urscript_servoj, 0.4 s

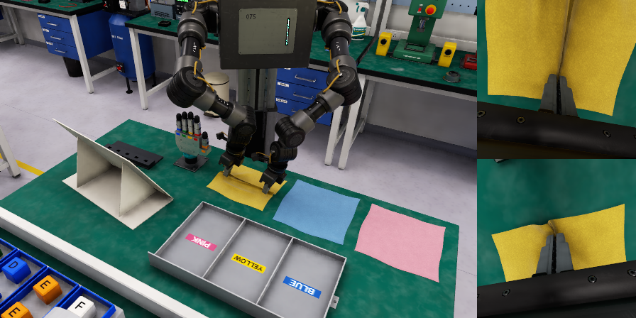R joints 75 9 -125 100 -67 -12 130, 354 -166 19, -15 -21 -97, -80 61 -1, 3. L joints 73 -2 -118 68 -50 6 35, 463 -23 15, -16 -21 -97, -79 61 0, 3. Torso joints 886. Base. Camera 1497 -224 924, -80 7 -59, 8 100 1
servoj([1.3085, 0.1595, -2.1892, 1.7507, -1.1756, -0.2051, 2.2717]) # right
rq_move(249) # right
servoj([1.2694, -0.0412, -2.0599, 1.1823, -0.8718, 0.1093, 0.6156]) # left
rq_move(249) # left
set_torso([0.886])
set_base([0.000, 0.000, 0.0000])

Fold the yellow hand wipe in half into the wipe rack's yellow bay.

servoj([1.3044, 0.1568, -2.1894, 1.7397, -1.1741, -0.1956, 2.2632]) # right
rq_move(240) # right
servoj([1.2647, -0.0448, -2.0636, 1.1700, -0.8677, 0.1113, 0.6097]) # left
rq_move(252) # left
set_base([0.000, 0.000, -0.0003])
